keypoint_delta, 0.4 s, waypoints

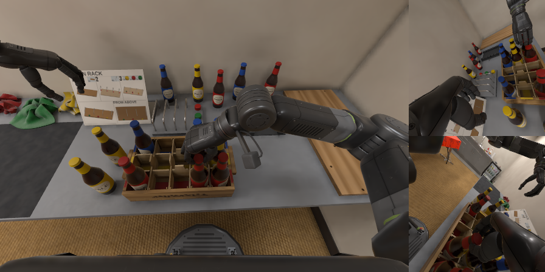R -14 406 228, -5 100 5, -100 -5 -3, 18, tips 16 31 124, 22 65 126, 3 63 125, -13 59 121, -28 60 109. L -378 279 370, 7 100 5, -82 9 -57, 40, tips 15 -19 125, 21 -74 125, 4 -74 126, -13 -75 122, -28 -76 110. Base. Head 0 52. Camera 1423, 0 79 61, 100 0 0

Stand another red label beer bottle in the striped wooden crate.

R500502500504500500495500500t500497500i500503500m500503500r500503500l500503500 L500500500496500497504500502t500500500m500500500r500500500l500501500 B500500500 E499500
